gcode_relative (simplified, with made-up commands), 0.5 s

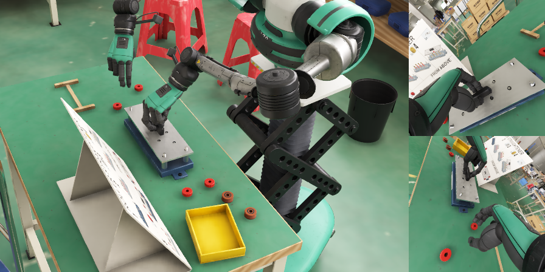R 458 -242 87, 0 0 -100, 53 85 0, 37, tips 15 21 125, 24 73 126, 6 73 125, -10 41 66, -21 39 60. L 469 -1 79, 1 0 -100, -100 -1 -1, 11, tips 14 -32 125, 25 -57 126, 6 -58 126, -10 -43 56, -22 -42 51. Base. Camera 997 1160 1053, -40 -67 -62, -88 48 5

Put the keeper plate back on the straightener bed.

T1 G91 G1 X22.3 Y13.7 Z-12.4 A0.0 B0.2 C16.4 S36.6
T2 G91 G1 X3.4 Y6.9 Z22.5 A0.0 B0.0 C0.0 S32.9
T2 M100 (thumb) 1.0 12.7 0.0
T2 M100 (index) -0.5 -15.1 -0.2
T2 M100 (middle) 0.7 -15.1 0.0
T2 M100 (ring) 0.2 1.3 4.2
T2 M100 (little) -0.4 1.0 3.0
